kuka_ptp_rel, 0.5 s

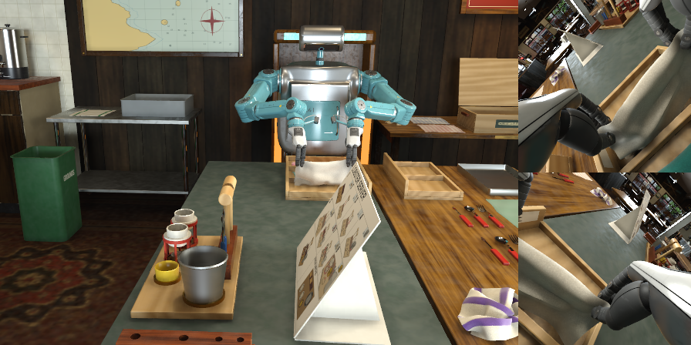R joints 76 20 -67 78 42 -78 49, 622 -96 109, -5 0 -100, 100 5 -5, 0, tips 17 36 124, 21 50 125, 4 48 124. L joints 75 24 -69 88 42 -80 55, 593 98 107, -5 0 -100, -100 6 5, 0, tips 14 -41 123, 22 -52 125, 4 -55 125. Torso joints 323. Base. Camera 2408 -156 601, -96 -5 -28, -6 100 1

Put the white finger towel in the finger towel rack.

R: PTP_REL {A1 -0.26, A2 -2.74, A3 -0.13, A4 -7.81, A5 0.04, A6 4.03, A7 -3.31}
L: PTP_REL {A1 0.67, A2 -3.95, A3 0.27, A4 -10.74, A5 1.20, A6 4.04, A7 -5.32}
